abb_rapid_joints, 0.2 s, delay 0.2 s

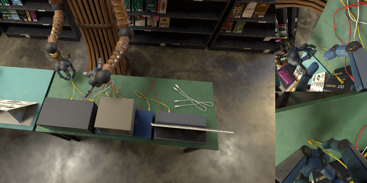R joints -2 -20 -5 113 10 -71 -29, 479 -122 857, 35 24 -91, 75 51 42, 0, tips 0 16 154, 17 0 179, 0 -24 111, -17 0 179. L joints 44 23 -55 91 60 -115 -73, 545 126 1008, -37 -52 -77, 6 81 -58, 26, tips 0 22 162, 146 0 158, 0 -23 163, -145 0 159. Torso joints 588. Base. Camera 1104 538 2061, -41 -6 -91, -9 100 -3
T_ROB_R: MoveAbsJ [-2.1,-20.0,-5.3,113.3,10.0,-71.0,-29.1], vmax, fine, tool0;
T_ROB_R: g_MoveTo 0.0;
T_ROB_R: Set_thumb [0.0,16.1,154.2];
T_ROB_R: Set_index [17.2,0.3,178.8];
T_ROB_R: Set_middle [-0.1,-23.8,111.1];
T_ROB_R: Set_ring [-17.4,0.3,178.5];
T_ROB_L: MoveAbsJ [44.0,22.8,-54.6,91.4,59.8,-115.0,-72.7], vmax, fine, tool0;
T_ROB_L: g_MoveTo 25.5;
T_ROB_L: Set_thumb [0.0,22.4,162.4];
T_ROB_L: Set_index [145.8,0.1,157.5];
T_ROB_L: Set_middle [-0.4,-22.7,162.6];
T_ROB_L: Set_ring [-144.5,-0.3,159.0];
Set_torso [588.1];
Set_base [0.0,0.0,0.0];

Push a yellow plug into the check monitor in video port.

T_ROB_R: MoveAbsJ [-2.1,-20.0,-5.3,113.0,10.0,-70.7,-29.1], vmax, fine, tool0;
T_ROB_R: Set_thumb [0.0,19.4,149.6];
T_ROB_R: Set_index [8.2,0.3,175.8];
T_ROB_R: Set_middle [-0.1,-25.7,113.1];
T_ROB_R: Set_ring [-8.4,0.3,176.6];
T_ROB_L: g_MoveTo 25.6;
T_ROB_L: Set_thumb [0.0,22.8,161.9];
T_ROB_L: Set_index [145.5,0.1,157.6];
T_ROB_L: Set_middle [-0.4,-23.0,162.8];
T_ROB_L: Set_ring [-146.2,-0.3,157.4];
Set_base [0.1,0.0,0.0];
